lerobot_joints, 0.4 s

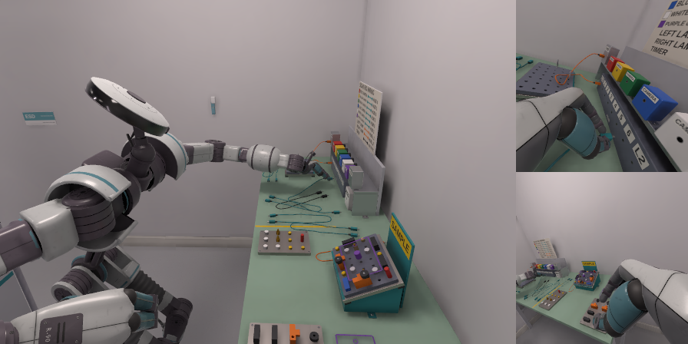R joints 118 118 -68 110 149 -73 -5, 397 -534 407, -6 70 -71, 97 21 13, 13, tips 22 34 153, 23 81 155, 8 54 93. L joints 55 73 -31 92 19 -61 143, 787 747 68, 78 4 -62, 9 -99 5, 0, tips 23 -43 153, 24 -72 155, 9 -56 78. Torso joints 391. Base. Camera 653 -847 786, -15 91 -40, 99 14 -4
{"right_j1.pos": 118.3, "right_j2.pos": 117.5, "right_j3.pos": -68.3, "right_j4.pos": 110.3, "right_j5.pos": 148.6, "right_j6.pos": -73.0, "right_j7.pos": -4.6, "right_grip.pos": 11, "right_thumb_x.pos": 21.6, "right_thumb_y.pos": 34.5, "right_thumb_z.pos": 153.3, "right_index_x.pos": 23.3, "right_index_y.pos": 81.4, "right_index_z.pos": 154.7, "right_middle_x.pos": 8.5, "right_middle_y.pos": 54.3, "right_middle_z.pos": 92.9, "left_j1.pos": 54.7, "left_j2.pos": 73.2, "left_j3.pos": -30.6, "left_j4.pos": 91.7, "left_j5.pos": 18.6, "left_j6.pos": -60.6, "left_j7.pos": 143.4, "left_grip.pos": 0, "left_thumb_x.pos": 22.7, "left_thumb_y.pos": -43.1, "left_thumb_z.pos": 153.5, "left_index_x.pos": 24.1, "left_index_y.pos": -72.0, "left_index_z.pos": 155.0, "left_middle_x.pos": 9.0, "left_middle_y.pos": -55.6, "left_middle_z.pos": 78.3, "t1.pos": 391.3, "forward.pos": 0.0, "left.pos": 0.0, "turn_left.pos": 0.0}

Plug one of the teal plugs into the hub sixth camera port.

{"right_j1.pos": 118.3, "right_j2.pos": 117.5, "right_j3.pos": -68.3, "right_j4.pos": 110.3, "right_j5.pos": 148.6, "right_j6.pos": -73.0, "right_j7.pos": -4.6, "right_grip.pos": 11, "right_thumb_x.pos": 21.7, "right_thumb_y.pos": 34.4, "right_thumb_z.pos": 153.3, "right_index_x.pos": 23.2, "right_index_y.pos": 81.5, "right_index_z.pos": 154.7, "right_middle_x.pos": 8.4, "right_middle_y.pos": 54.4, "right_middle_z.pos": 92.8, "left_j1.pos": 55.6, "left_j2.pos": 71.9, "left_j3.pos": -30.8, "left_j4.pos": 90.9, "left_j5.pos": 18.0, "left_j6.pos": -61.3, "left_j7.pos": 142.9, "left_grip.pos": 0, "left_thumb_x.pos": 23.9, "left_thumb_y.pos": -49.1, "left_thumb_z.pos": 152.0, "left_index_x.pos": 25.1, "left_index_y.pos": -65.8, "left_index_z.pos": 153.1, "left_middle_x.pos": 8.9, "left_middle_y.pos": -55.4, "left_middle_z.pos": 78.7, "t1.pos": 391.3, "forward.pos": -0.1, "left.pos": 0.2, "turn_left.pos": 0.0}
